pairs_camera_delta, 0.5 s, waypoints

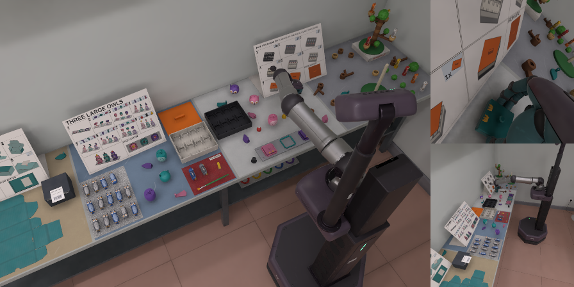R 433 -279 2038, 5 59 81, 87 -43 26, 47, tips 15 15 124, 24 77 125, 6 77 125, -10 40 63, -21 39 57. Base. Camera 1526, -5 -58 -81

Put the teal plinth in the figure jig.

position x=-1 y=-16 z=-22 grip=-15 thumb thumb_x=+2 thumb_y=+21 thumb_z=-4 index index_x=-1 index_y=-12 index_z=-2 middle middle_x=+0 middle_y=-12 middle_z=-3 ring ring_x=+0 ring_y=+1 ring_z=-5 little little_x=+0 little_y=+1 little_z=-4 | base forward=+0 left=+0 turn_left=+0.0
